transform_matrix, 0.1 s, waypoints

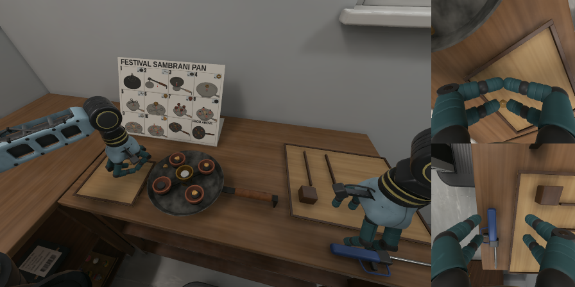R 334 -247 105, 0 0 -100, 100 4 0, 66, tips 19 -41 132, 19 41 131, -19 41 131, -19 -41 131. L 405 350 37, 0 0 -100, -85 53 0, 0, tips 19 7 108, 19 -7 109, -19 -12 109, -19 13 109. Base. Head 12 45. Camera 132 17 493, 69 15 -71, 21 -98 0
right matrix: -0.043 0.999 0.004 0.334 0.999 0.043 0.000 -0.247 0.000 0.004 -1.000 0.105; gripper: 0.066; thumb: 0.019 -0.041 0.132; index: 0.019 0.041 0.131; middle: -0.019 0.041 0.131; ring: -0.019 -0.041 0.131
left matrix: -0.528 -0.849 0.003 0.405 -0.849 0.528 0.001 0.350 -0.002 -0.002 -1.000 0.037; gripper: 0.000; thumb: 0.019 0.007 0.108; index: 0.019 -0.007 0.109; middle: -0.019 -0.012 0.109; ring: -0.019 0.013 0.109
base: 0.000 0.000 0.000
head: 0.210 0.784

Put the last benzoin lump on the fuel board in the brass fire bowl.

right matrix: -0.038 0.999 -0.002 0.334 0.999 0.038 0.004 -0.247 0.004 -0.002 -1.000 0.105; middle: -0.019 0.042 0.131; ring: -0.019 -0.042 0.131
left matrix: -0.537 -0.844 0.000 0.401 -0.843 0.537 -0.006 0.329 0.005 -0.003 -1.000 0.062; thumb: 0.019 0.006 0.108; index: 0.019 -0.006 0.107; middle: -0.019 -0.010 0.108; ring: -0.019 0.011 0.108
head: 0.217 0.784
